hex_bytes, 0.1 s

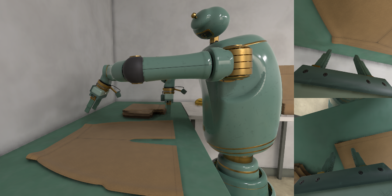R 122 211 918, 0 100 0, -12 0 -99, 50. L -284 153 815, -52 85 6, -12 0 -99, 70. Base. Camera 259, 0 12 99, 100 1 0

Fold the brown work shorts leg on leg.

8008008008008008008BA7DB7A68A98047FB7F57B5800800800
